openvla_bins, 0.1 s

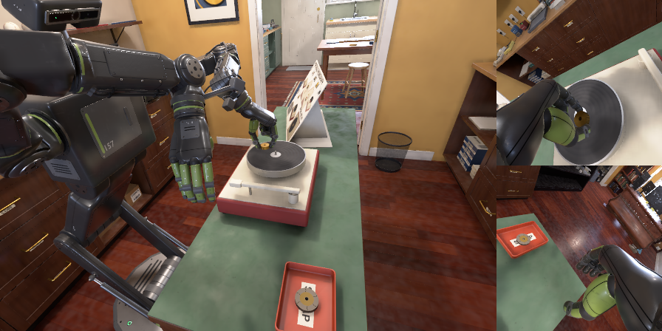R -81 39 510, 9 83 54, 11 53 -84, 59, tips 15 9 124, 21 84 125, 4 84 125, -13 84 122, -27 83 111. L 52 -66 790, 8 83 55, -100 5 7, 13, tips 15 -28 124, 15 -66 125, 6 -45 63, -10 -43 57, -22 -41 52. Base. Camera 1377, -9 -83 -55

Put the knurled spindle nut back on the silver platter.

128 128 128 128 128 128 158 128 128 128 128 128 128 128 128 128 128 128 128 128 128 128 135 129 133 127 126 127 0 127 126 127 128 130 127 128 128 128 128 128 128 128 128 128 128 128 128
